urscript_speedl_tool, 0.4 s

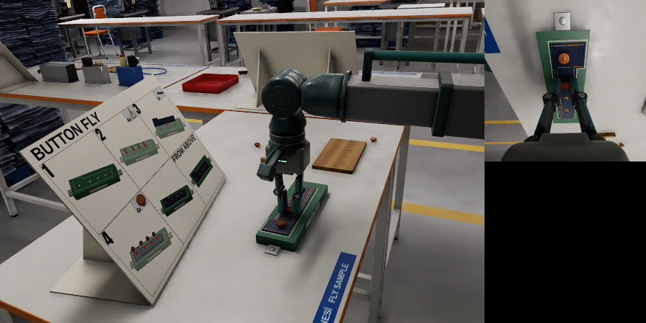R 59 426 662, 0 100 0, -90 0 44, 15. Base. Camera 468, -4 44 90, 100 8 0

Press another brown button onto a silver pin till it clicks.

speedl(in_tool([0.000, 0.002, 0.002, 0.00, 0.01, 0.00]), a=5)
rq_move(187)
set_base([0.000, 0.000, 0.000])
